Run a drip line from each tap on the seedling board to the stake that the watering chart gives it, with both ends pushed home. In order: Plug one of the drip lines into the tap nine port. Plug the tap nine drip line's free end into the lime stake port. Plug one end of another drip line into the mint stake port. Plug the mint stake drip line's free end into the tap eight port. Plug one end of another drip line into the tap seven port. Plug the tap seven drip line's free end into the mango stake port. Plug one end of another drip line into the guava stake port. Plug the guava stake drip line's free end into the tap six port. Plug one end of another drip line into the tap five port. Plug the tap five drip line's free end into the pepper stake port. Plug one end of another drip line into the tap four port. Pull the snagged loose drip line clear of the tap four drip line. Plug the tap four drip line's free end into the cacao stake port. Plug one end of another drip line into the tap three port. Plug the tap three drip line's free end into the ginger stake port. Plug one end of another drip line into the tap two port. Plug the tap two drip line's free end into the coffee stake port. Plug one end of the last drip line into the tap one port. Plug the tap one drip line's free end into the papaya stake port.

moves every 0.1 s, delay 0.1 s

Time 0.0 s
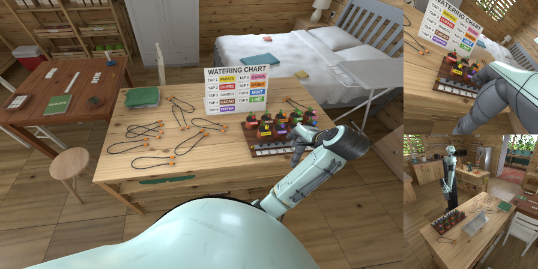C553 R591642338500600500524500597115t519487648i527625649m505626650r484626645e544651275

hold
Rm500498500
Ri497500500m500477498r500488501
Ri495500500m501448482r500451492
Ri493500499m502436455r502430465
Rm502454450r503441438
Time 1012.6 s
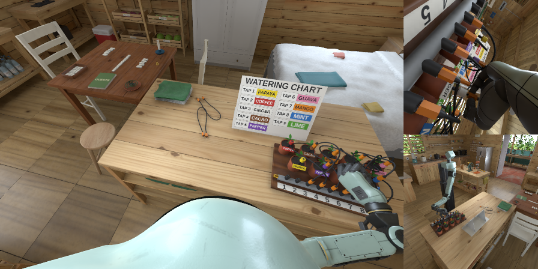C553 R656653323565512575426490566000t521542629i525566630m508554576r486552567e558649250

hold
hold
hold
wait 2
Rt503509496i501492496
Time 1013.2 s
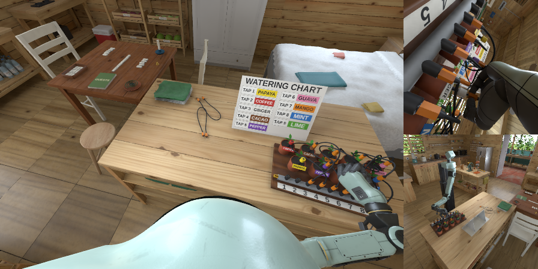C553 R655653323565512575426489566000t521542629i525566630m508554576r486552567e558649249

R499502500502500501500t503510495i501491495
R499502500503500502500
R500502499503500502500t503511495i502490495
R500503499503500502500
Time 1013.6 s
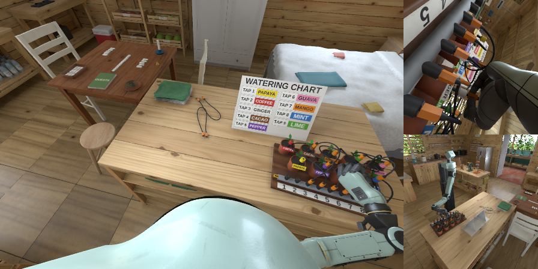C553 R655653323565511575426486566000t521542628i525566630m508554576r486552567e557649249

R500503500503500502500
R500504500503500501500
hold
R499504500
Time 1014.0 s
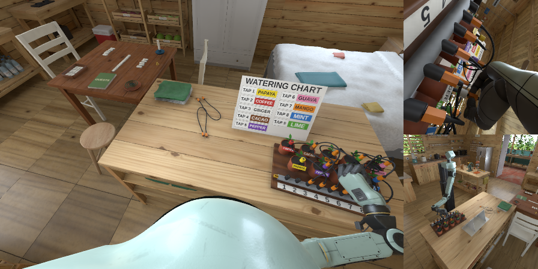C553 R656653323565509576426482565000t521542628i525566631m508554576r486552567e558649249

R500504500
R500505500
hold
R499505500500500501500
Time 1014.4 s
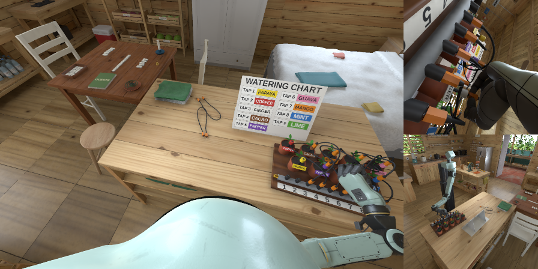C553 R656654323565509576426482565000t520543628i525566631m508554576r486552567e558649249

hold
R500505500
hold
hold
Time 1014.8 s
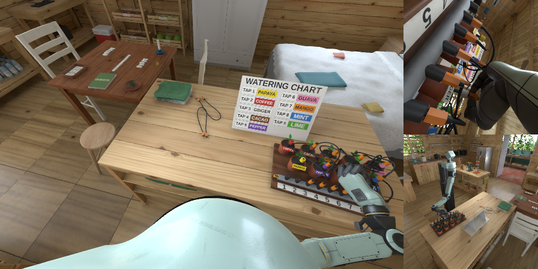C553 R656654323565509576427482565000t520543628i525566631m508554576r486552567e558649249

hold
Rt506513494i503487492r500500501
Rt507519490i504482488
Rt506520490i504481488
R499505501
R499506501t506519490
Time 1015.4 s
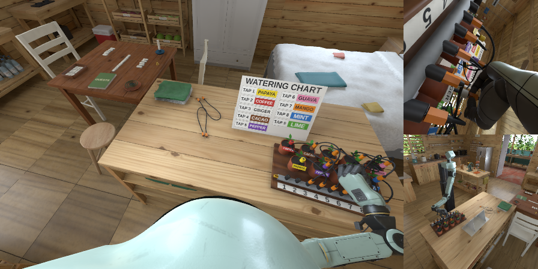C553 R656654323565509575427482565000t520543628i525566630m508554576r486552568e558649249

R499506500501500501500
R500507500
R500508500501500501500
R499507500501500502500
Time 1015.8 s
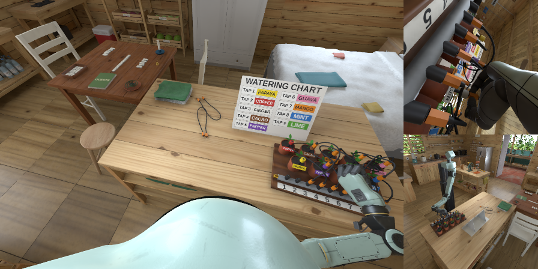C553 R656654323565509576427481565000t520544628i525566631m508554576r486552568e558649249

R499506500
R499506500501500501500
R499507501
R499507501501500501500
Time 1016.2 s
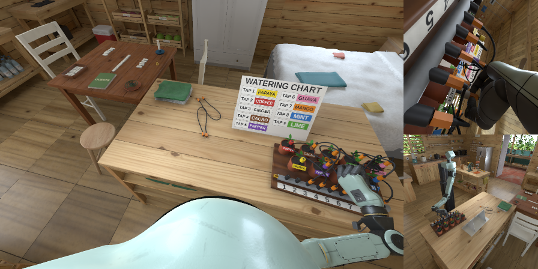C553 R656655323565509576427478565000t520544628i525566631m508554576r486552568e558649249

R499508500
R499508500500500501500
Rt508519490r500500499
R499509500
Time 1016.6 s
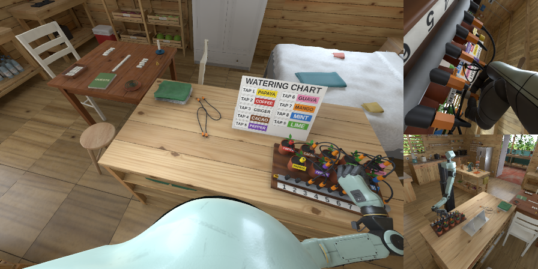C553 R656655323565509576427477565000t519544628i525566631m508554576r486552568e559649249

hold
Rt505519489
hold
hold
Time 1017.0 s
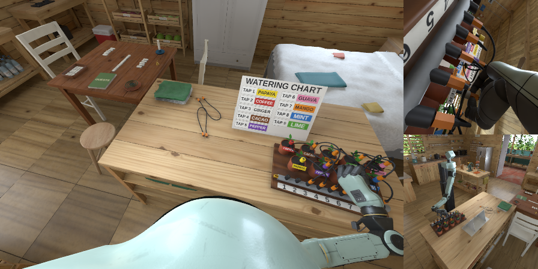C553 R656655323565509576427477565000t519544628i525566631m508554576r486552567e559649249

hold
R499505500t507517491i504482489
R499504500t503508497i501491496
R499502500t500499500i501500500
R499501501i500501500
